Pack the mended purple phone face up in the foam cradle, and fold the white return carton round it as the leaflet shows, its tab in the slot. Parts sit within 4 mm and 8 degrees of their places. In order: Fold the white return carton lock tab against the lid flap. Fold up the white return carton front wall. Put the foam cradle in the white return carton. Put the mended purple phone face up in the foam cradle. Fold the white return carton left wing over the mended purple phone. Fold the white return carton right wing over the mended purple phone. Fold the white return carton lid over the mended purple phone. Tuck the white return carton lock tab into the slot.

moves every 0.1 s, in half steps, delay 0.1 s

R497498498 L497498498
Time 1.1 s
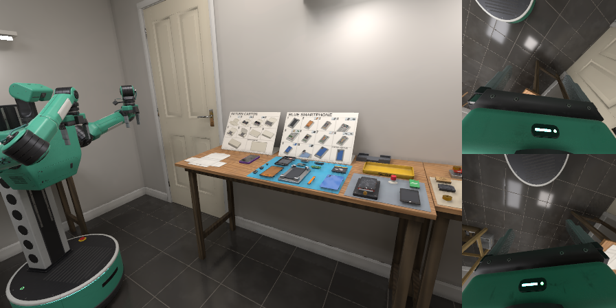C516 R311551519500600500516500599110e323537437 L336549621500600500516500599110e293536692

R497494498 L497494498
R498484499e500488500 L498484499e501484498
R498470499e500474500 L498468499e501470498
R497458498e500464500 L497456498e504462498
R497454498e502460501 L497452498e504460498
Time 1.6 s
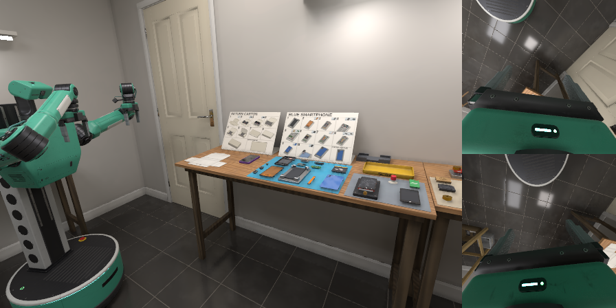C516 R311546519500600500516500599110e323533437 L336545621500600500516500599110e293533692

R498454499e502458501 L498454499e504456498
R498456499e500460500 L498454499e503456499
R497456498e500460500 L497456498e501458498
R497462498e500466500 L497462498e501462498
R497462498e500466500 L497462498e503464499
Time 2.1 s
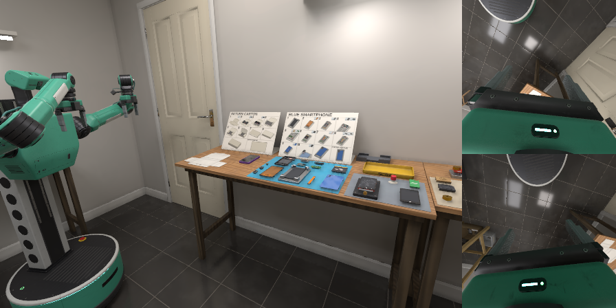C516 R311534519500600500516500599110e323522437 L336533621500600500516500599110e293521691

R498462499e500466500 L498460499e503462499
R498464499e500466500 L497462498e503462499
R497462498e500464500 L497460498e503460499
R497458498e500462500 L497458498e503458499
R497462498e501464498 L497462498e500460500
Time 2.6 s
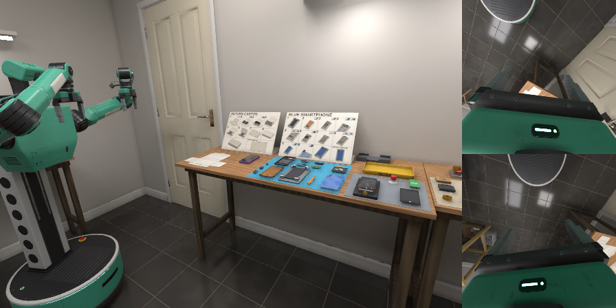C516 R311522519500600500516500599110e323509437 L336521621500600500516500599110e293509691

R497476498e501476498 L497476498e499470502
L498490499
R498498499
hold
hold
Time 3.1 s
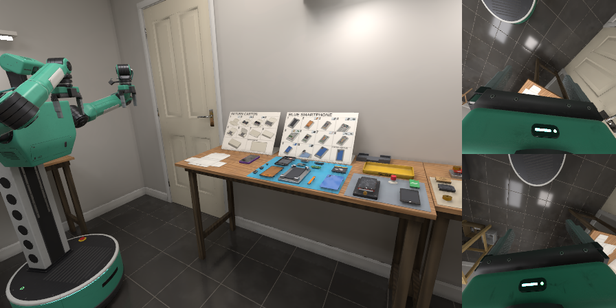C516 R311520519500600500516500599110e323506437 L336519621500600500516500599110e293505692

hold
hold
B503497504
B508493510
B514489517
B519485524
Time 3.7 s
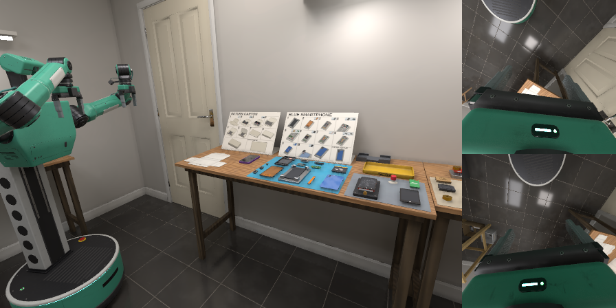C516 R313519518500600500514500599110e329506436 L336518621500600500514500599110e292505690

B524481530
B529477536
B533474542
B538470549
B542468553
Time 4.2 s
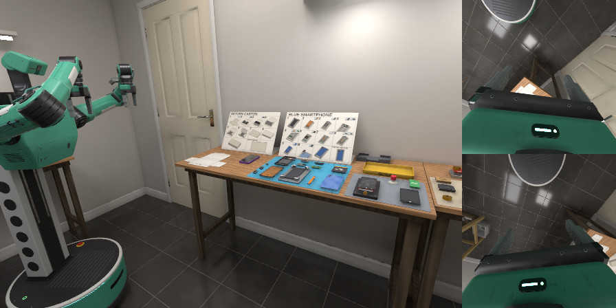C516 R327519516500600500503500600110e351506436 L338518621500600500503500600110e286505685

B547465557
B549463560
B551461564
B554460566
B557458570
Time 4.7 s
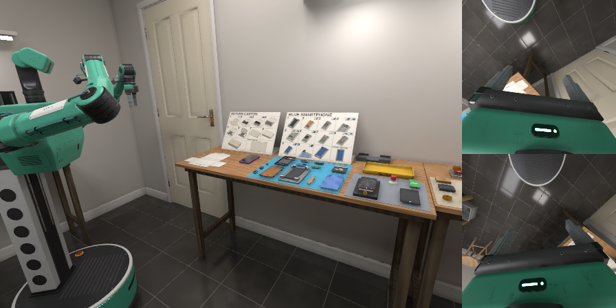C516 R354520517500600500481500598110e394506444 L342518621500600500481500598110e277505672

B557458570
B557457571
B558457572
B557458570
B556459568
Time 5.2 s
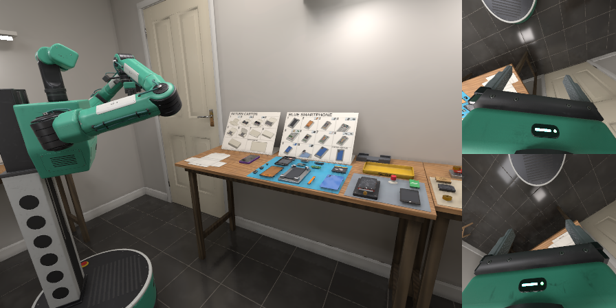C516 R386519525500600500455500589110e444506467 L345518622500600500455500589110e269505655

B555459567
B552461565
B549463561
B547465558
B543467554
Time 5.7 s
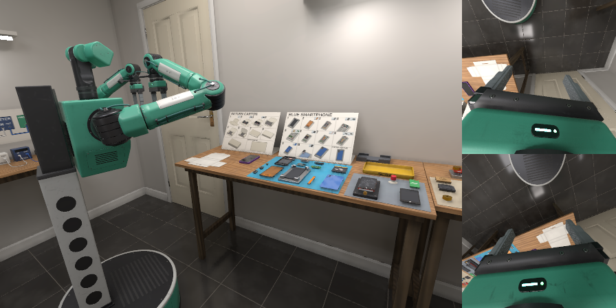C516 R412519541500600500434500575110e483506498 L349518624500600500434500575110e267505637

B538471548
B534474543
B529477536
B524480530
B519484525
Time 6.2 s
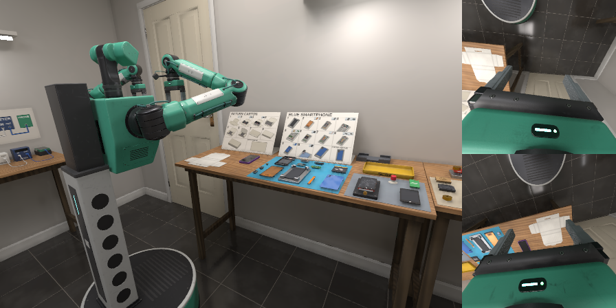C516 R429519556500600500421500562110e507505529 L351518627500600500421500562110e268505623

B515489519
B509493511
hold
hold
L499496494
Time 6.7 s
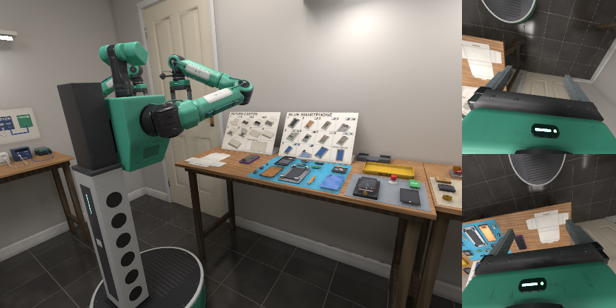C516 R432519561500600500418500558110e511505536 L352518628500600500418500558110e269505620

hold
hold
hold
hold
hold
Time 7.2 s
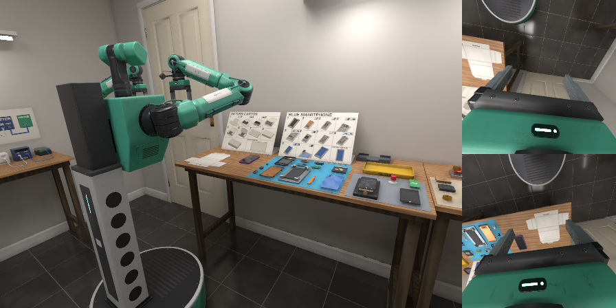C516 R432519561500600500418500558110e511506536 L352518628500600500418500558110e269505620

R514516519500514500460e514490478 L526516493502514494500
R529536543500528500460e526476457 L555534494502528489500
R543550555500534500460e528468447 L575548492502534489500
R548556558502536501460e523464448 L583554491503534488500
R551560563502536501460e517478463 L590562488503534485500
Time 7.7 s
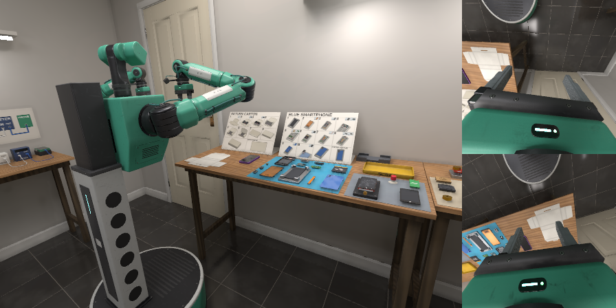C516 R437526569500600499429501570070e515501529 L361525627506600500429504571110e272504623

R551558568503534499460e511508488 L591562486502532487500
R551560571503534499460e508528503 L592566485502532487500
R552562569502534501460e504536508 L595566484503534485500
R549560564502534501500 L593558483503534485500
R547564563501536498500 L594556481503534485500
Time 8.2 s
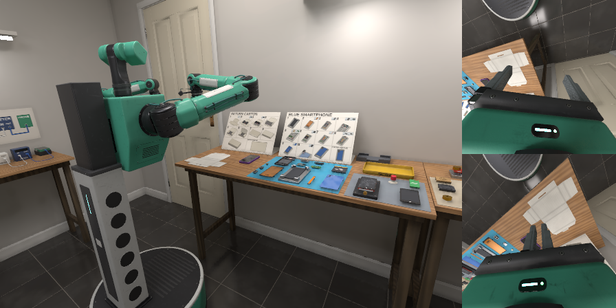C516 R451543588500600499455500590000e518503525 L386543624517598498455509589110e285503631

R547566566501534498500 L591556486503532485500
R549568567503534499500 L587562489502532487500e568514531
R550568565503534499500 L588562491502534487500e572516529
R548568561501534498500 L589562490503532485500e573524527
R548568561501536498500 L585566488503532485500e573532527
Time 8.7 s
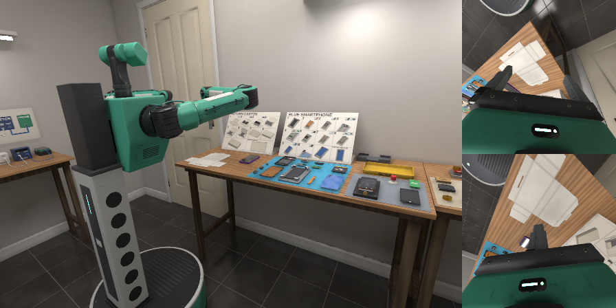C516 R465561606500600499486501599000e517513530 L411560621528596492487511599110e304506640

R547568563503534499500 L581572487503534485500e571540524
R546572565503534499500 L580574489503534485500
R541576564502534501500e474556538 L580572489504532486500
R540578563503536499500 L578572492504532486500
R539584557503536499500 L572576493502532487500
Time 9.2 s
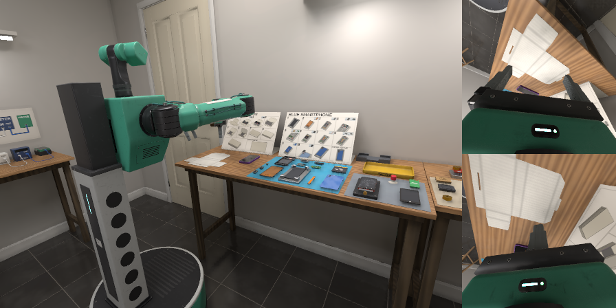C516 R477581623500600499519501598000e513523537 L433579618536592484520509598110e323516646

R532582546501534498500 L562578494502532487500
R525574534501534498500 L552578494503532485500e550556500
R514566522503534499500 L537572491503534485500e536556497
R505556511503532499500 L523556491503532488500
R501528503501520498500 L509530494503518492500
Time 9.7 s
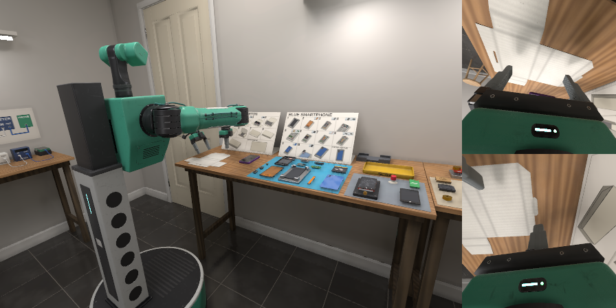C516 R485603635500600499549501587000e506535545 L449601616540588474550503587110e337532647

R499510497
L500498500501500498500
hold
L500498500
hold
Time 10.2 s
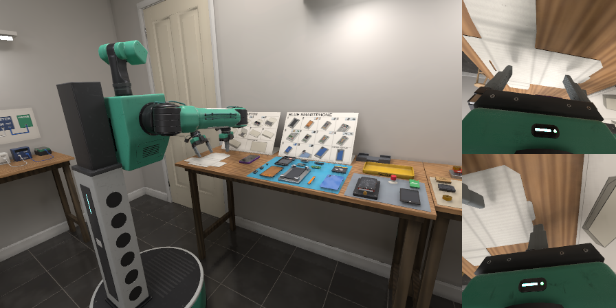C516 R485607636500600500557500582000e505537545 L450605616541586471557500582110e338535646

hold
R499496497 L498496496
R498494496
L499496497
R499498497
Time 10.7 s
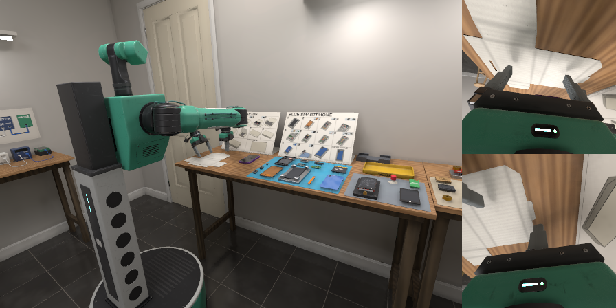C516 R485606635500600500557500582000e505537545 L450604616541586471557500582110e338535646

hold
hold
R498510499 L498514499
R498522499502500501500 L498530499
R499526497 L499532497
R500520493 L502524497
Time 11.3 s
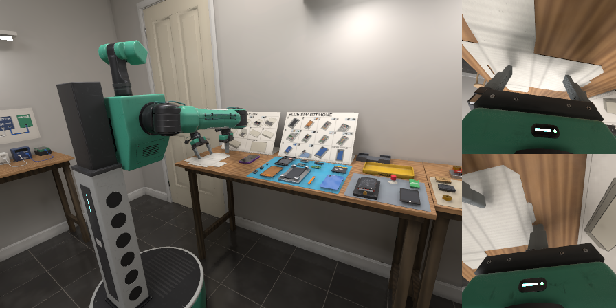C516 R485610636500600500557500582000e505539545 L450609616541586471557500582110e338538646

R497510491 L502516497
R498500489 L501520496
R498500489 L501522496
R495500489
R494498491
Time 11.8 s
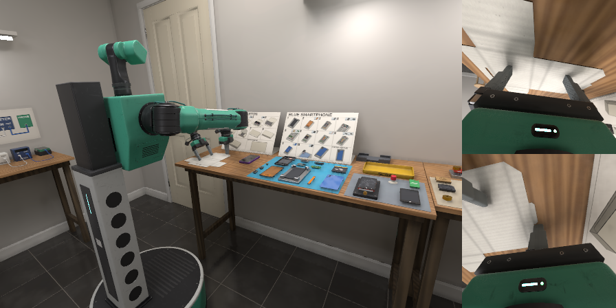C516 R485611634500600501557499582000e506540544 L450610616542586471557500582110e338539646

R494496491
R493492493
R493490493
R491488492
R492486490
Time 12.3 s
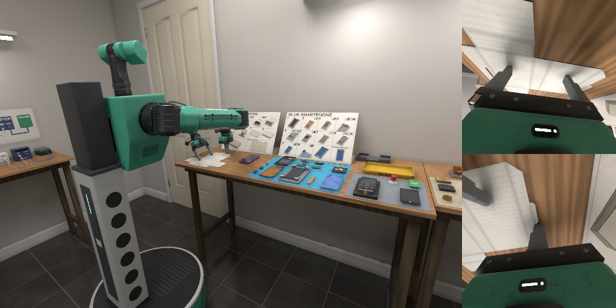C516 R485610633501600501557498582000e506539544 L450610616542586470558500582110e338539646

R492486490
R501488496
R510494514 L501522498
R518500531
R498508539
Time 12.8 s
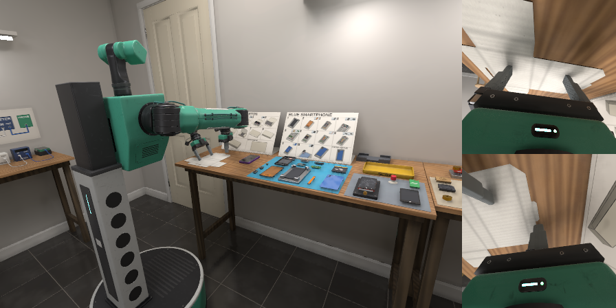C516 R485608634500600501557500582000e506538544 L450610616542586470558500582110e339539646

R471514536
R468510522
R478506507
R491504496
R494502491
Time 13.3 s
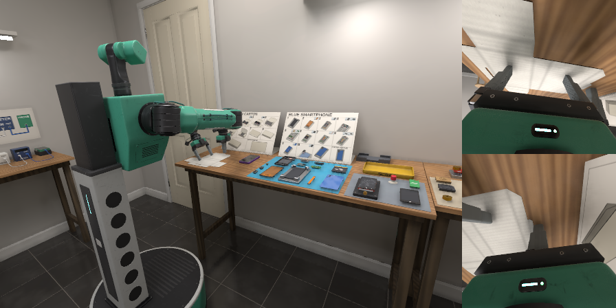C516 R479611641500600500557500582000e499540551 L450610616542586470558500582110e339539646

R496496492
R496492495
R498490496
R497490493
R496492492
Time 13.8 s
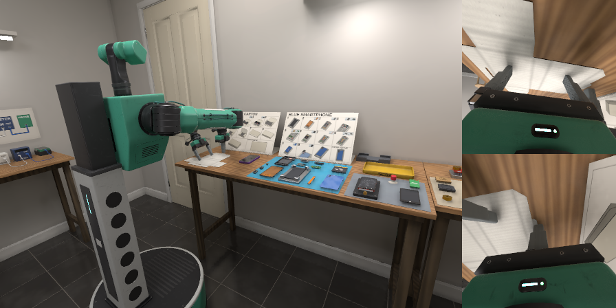C516 R478609639500600500557500582000e500539550 L450610616542586470558500582110e339539646

R496494492
R497498491
R497502491
R496506492
R497508493
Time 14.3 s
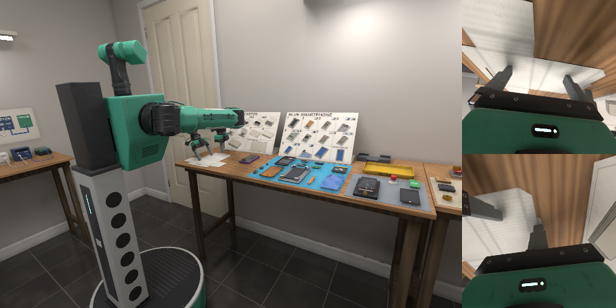C516 R477609637500600501557500582000e501538548 L450610616542586470558500582110e339539646

R497510493
R499510494
hold
hold
R501486496
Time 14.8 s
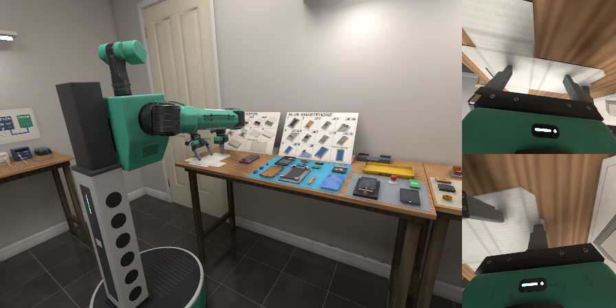C516 R476611636500600500557500582000e502540548 L450610616542586470558500582110e339539646

R502470489
R508460470
R511460455
R510474468
R504490486
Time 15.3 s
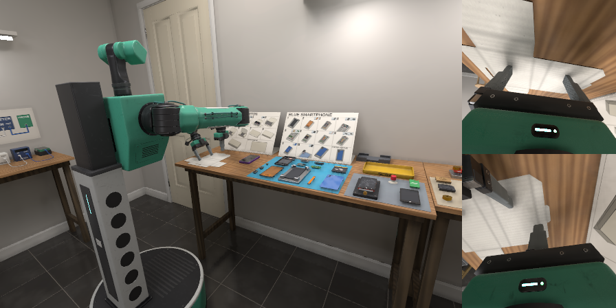C516 R478602629500600501557499582000e508535543 L450610616542586470558500582110e339539646

hold
hold
hold
hold
R502502501
hold
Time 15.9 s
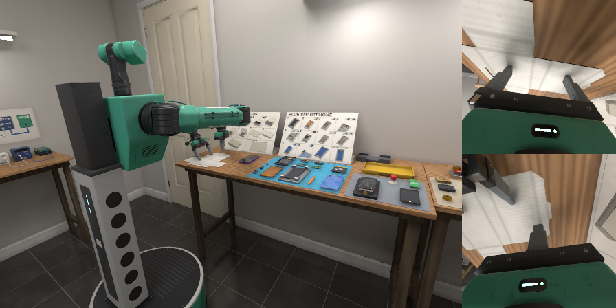C516 R478602629500600500557500582000e509535542 L450610616542586470558500582110e339539646

hold
hold
R525510517
R546520531500502500500
R540528530
R524530518
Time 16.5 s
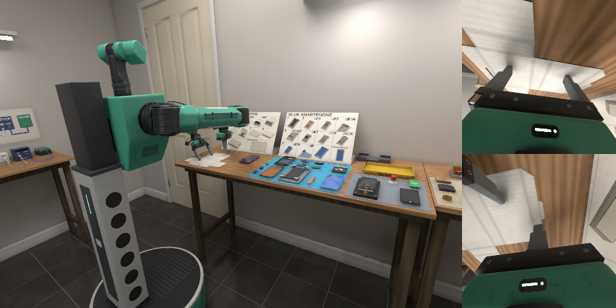C516 R483605632500600500557500582000e507536543 L450610616542586470558500582110e339539646

R510530507
R501526498
R497514493
R494506491
R492502490
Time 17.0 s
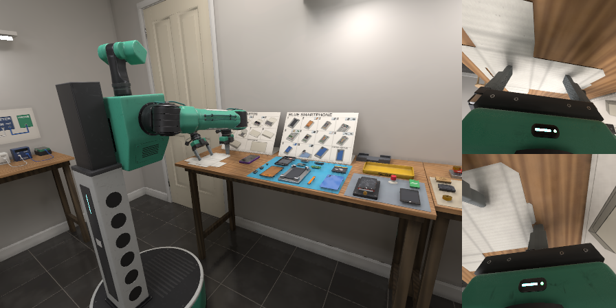C516 R485611634500600500558500582000e505540544 L450610616542586470558500582110e339539646

R492500490
hold
R494502491
hold
hold
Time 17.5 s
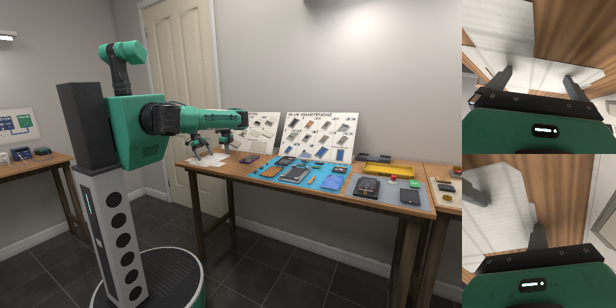C516 R485611634501600501558498582000e506540544 L450610615542586470558500582110e338539646

R494500491
R494496491
R494494491
R493492493
R491490492
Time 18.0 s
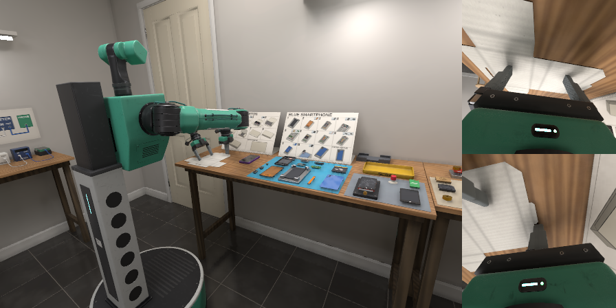C516 R485611633501600502558498582000e507539543 L450610615542586470558500581110e338539646

R489488491
R491488489
R491488489
hold
hold
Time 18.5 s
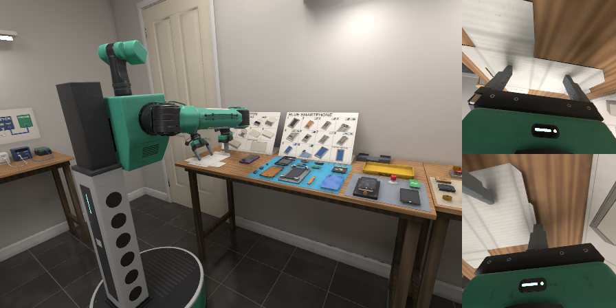C516 R484608632501600502558498582000e507538543 L450610615541586470558500581110e339539646

hold
R507504512
R512506529
R496510538
R471514536
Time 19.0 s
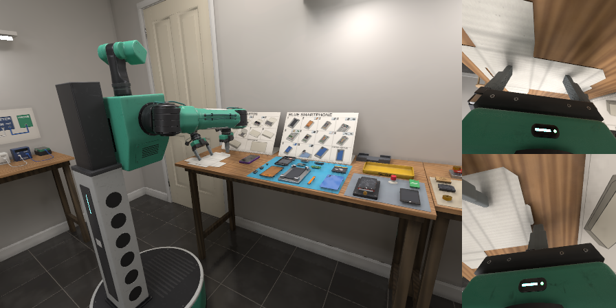C516 R485609636500600500558500582000e505538545 L450610615541586470558500581110e339539646

R468512522
R479508505
R491504496
R494502494
R496496495
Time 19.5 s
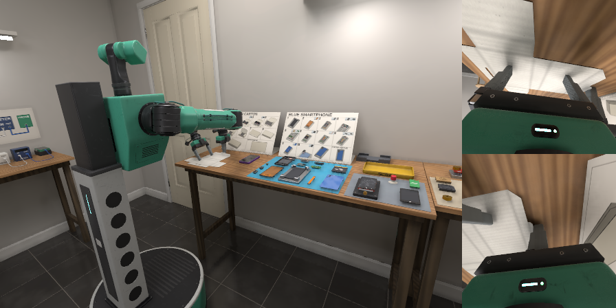C516 R479611640500600500558500582000e499540550 L450610615542586470558500581110e339539646

R496494495
R494492494
R494492491
R492494490
R491498489
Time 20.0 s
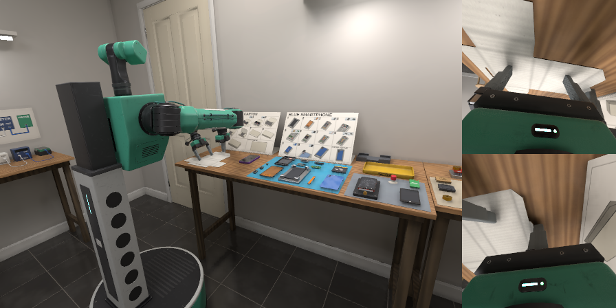C516 R479609639501600501558499582000e500539549 L450610615542586470558500581110e339539646

R489500488
R489504488
R491510489
R492514487
R490520486
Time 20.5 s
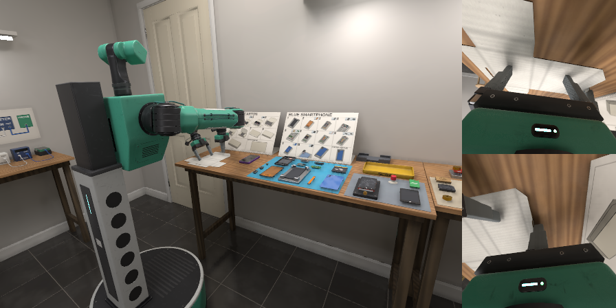C516 R478609638501600502558498581000e501539548 L450610615541586470558500581110e339539646

R490522483
hold
R488512485
R490496483
R491478477
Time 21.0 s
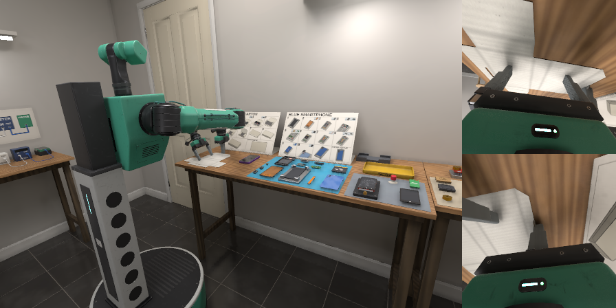C516 R478610637502600503558497581000e502539548 L450610615541586470559500581110e338539646

R497468457
R507468442
R513478456
R506492484
hold
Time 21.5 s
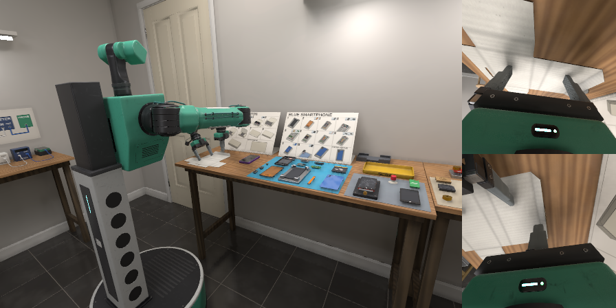C516 R478603628500600501558499582000e509535541 L450610615541586470559500581110e339539646

hold
hold
hold
R505500525500502500500
R509502547
R505508547
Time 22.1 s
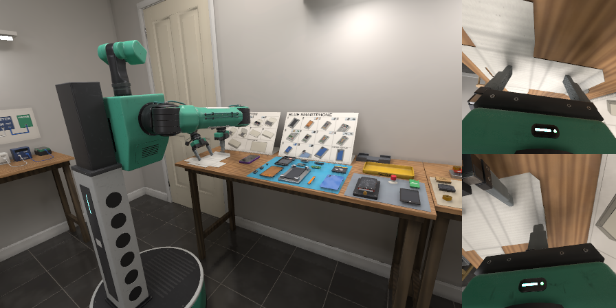C516 R478603631500600501558500581000e507536543 L450610615541586470559500581110e339539646

R502514533
R499514516
R497510501
R494506491
R493504488
